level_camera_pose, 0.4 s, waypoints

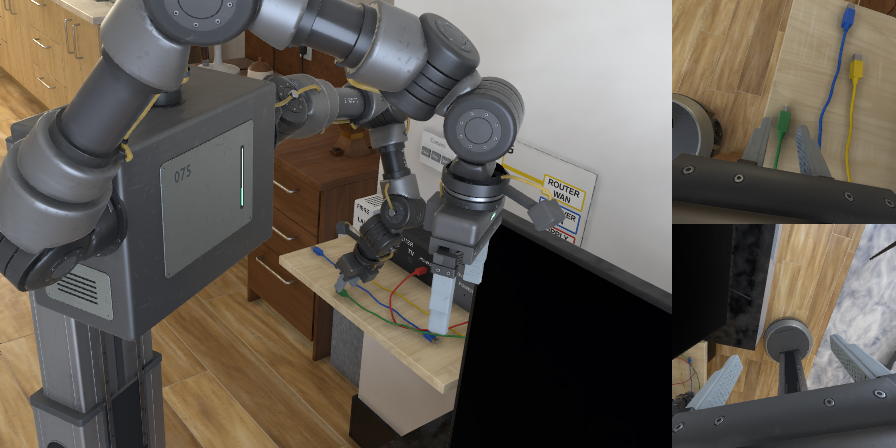R 163 449 716, 0 100 0, -45 0 -89, 110. L 80 944 1531, -30 87 39, 79 0 62, 32. Base. Camera 1781, 3 46 89, 100 -6 0
R541612429500600500455500411110 L520736633470587539579500562032 B500500500

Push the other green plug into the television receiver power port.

L519741635467586538577500564032
